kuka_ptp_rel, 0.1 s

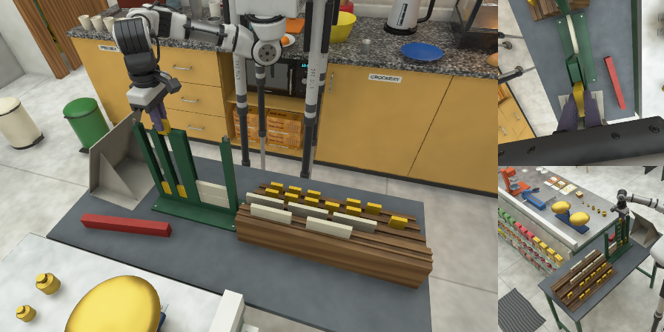R joints 68 108 -74 96 -70 103 -57, 709 -140 334, 0 0 -100, 100 0 0, 11. Torso joints 683. Base. Camera 1222 302 803, -65 -27 -71, -32 95 -6

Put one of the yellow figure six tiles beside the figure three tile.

PTP_REL {A1 0.06, A2 -0.18, A3 -0.17, A4 0.23, A5 -0.17, A6 -0.20, A7 0.05}
GRIP(0.0)
